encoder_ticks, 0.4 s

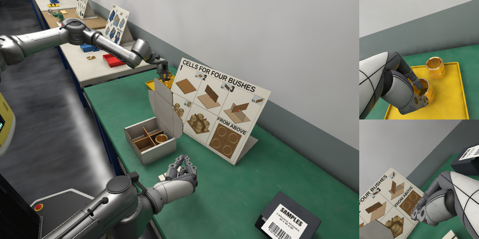R joints 17 88 -27 114 163 9 6, 640 -381 146, 51 84 -18, 86 -52 0, 0, tips 17 43 135, 18 55 135, 7 47 73, -11 45 64. L joints 80 53 -88 87 52 -64 106, 817 265 69, 13 -17 -98, -80 -60 0, 7, tips 16 -34 134, 17 -67 136, 6 -47 80, -11 -43 71. Torso joints 677. Base. Camera 464 -737 624, 32 71 -63, 91 -41 0
2236,3047,1741,3343,3904,2145,2115,0,17,43,135,18,55,135,7,47,73,-11,45,64,2957,2655,1043,3039,2642,1323,3254,7,16,-34,134,17,-67,136,6,-47,80,-11,-43,71,677,0,0,2048

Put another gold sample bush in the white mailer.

2233,3045,1743,3342,3901,2145,2114,0,18,46,134,18,55,135,7,47,78,-11,44,69,2938,2647,1041,3033,2621,1335,3267,7,16,-34,134,16,-68,136,6,-47,80,-11,-43,71,677,0,0,2048
